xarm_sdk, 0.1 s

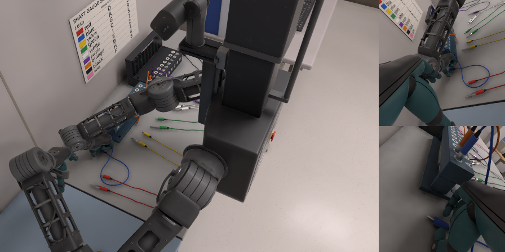R 524 45 5, 1 -2 -100, -28 -96 1, 14, tips 17 27 106, 17 68 108, 6 44 74, -10 41 66. L 444 287 226, 0 0 -100, -34 94 0, 96, tips 15 12 123, 21 -106 124, 4 -106 125, -13 -107 122. Base. Camera -126 666 1148, 26 -60 -76, -90 -43 3
right.set_servo_cartesian([523.8, 45.5, 5.0, 179.2, -1.1, -16.1])
right.set_gripper_position(125)
right.move_thumb(16.9, 26.7, 106.1)
right.move_index(17.3, 67.9, 107.8)
right.move_middle(6.1, 43.7, 74.0)
right.move_ring(-9.8, 40.5, 66.4)
left.set_servo_cartesian([444.5, 286.6, 225.6, 179.9, 0.0, -159.8])
left.set_gripper_position(850)
left.move_thumb(15.0, 12.0, 123.1)
left.move_index(21.1, -105.7, 124.2)
left.move_middle(4.0, -106.2, 125.3)
left.move_ring(-12.5, -106.9, 121.5)
base.move(0.0, 0.0, 0.0)

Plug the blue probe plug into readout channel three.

right.set_servo_cartesian([524.3, 45.9, 1.2, 179.2, -1.1, -16.1])
right.move_thumb(16.9, 26.9, 106.2)
right.move_index(16.6, 67.6, 107.1)
right.move_middle(6.5, 43.9, 74.2)
right.move_ring(-9.9, 40.4, 66.6)
left.set_servo_cartesian([444.2, 286.8, 225.5, 179.9, 0.0, -159.8])
